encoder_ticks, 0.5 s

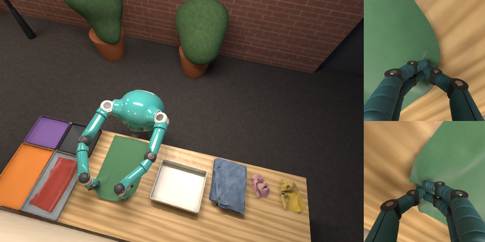R joints 113 38 -60 48 -99 93 79, 694 -128 850, 7 6 -100, -71 71 -1, 0, tips 0 -6 145, 12 6 145, -12 4 146. L joints 115 30 -58 37 -104 98 75, 690 110 849, 1 -1 -100, 71 70 0, 0, tips 0 6 145, 12 -1 145, -12 -3 147. Torso joints 348. Base. Camera 848 501 2483, -48 -6 -87, -23 97 5
3336,2481,1360,2595,916,3110,2944,0,0,-6,145,12,6,145,-12,4,146,3361,2395,1391,2473,864,3161,2905,0,0,6,145,12,-1,145,-12,-3,147,348,0,0,2048

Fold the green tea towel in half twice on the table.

3334,2515,1387,2643,952,3127,2904,0,0,19,129,12,-12,136,-12,-16,135,3345,2453,1422,2571,898,3175,2890,0,0,-19,130,12,16,135,-12,18,135,348,0,0,2048
